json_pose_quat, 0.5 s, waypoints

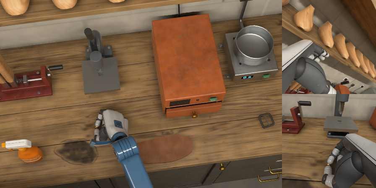R 567 -296 849, 13 51 -85, 97 -24 1, 0, tips 25 50 154, 26 79 157, 9 62 92, -14 58 82, -31 58 75. L 586 131 1485, 15 -97 -20, -99 -15 -1, 136, tips 21 15 175, 30 -148 177, 6 -149 178, -18 -150 173, -40 -147 146. Camera 31 -450 2522, 37 -3 -93, -13 -99 -2
{"right": {"position": [0.567, -0.296, 0.849], "rotation": [0.168, -0.755, -0.595, -0.218], "gripper": 0.000, "thumb": [0.025, 0.050, 0.154], "index": [0.026, 0.079, 0.157], "middle": [0.009, 0.062, 0.092], "ring": [-0.014, 0.058, 0.082], "little": [-0.031, 0.058, 0.075]}, "left": {"position": [0.586, 0.131, 1.485], "rotation": [0.409, 0.587, -0.506, 0.482], "gripper": 0.136, "thumb": [0.021, 0.015, 0.175], "index": [0.030, -0.148, 0.177], "middle": [0.006, -0.149, 0.178], "ring": [-0.018, -0.150, 0.173], "little": [-0.040, -0.147, 0.146]}}

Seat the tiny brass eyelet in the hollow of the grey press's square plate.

{"right": {"position": [0.572, -0.297, 0.875], "rotation": [0.168, -0.756, -0.593, -0.219], "thumb": [0.025, 0.053, 0.153], "index": [0.026, 0.077, 0.156], "middle": [0.009, 0.063, 0.093], "ring": [-0.014, 0.060, 0.083], "little": [-0.030, 0.058, 0.076]}}
